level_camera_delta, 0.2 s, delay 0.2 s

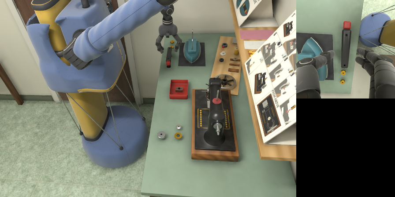R 43 925 1368, 0 100 0, -99 0 13, 63, tips 0 -43 176, 15 42 178, -15 42 178. Base. Camera 1801, -7 70 71, 100 9 0

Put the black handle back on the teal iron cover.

R501529500500500500488t500504500i500495500m500496500 B500500500
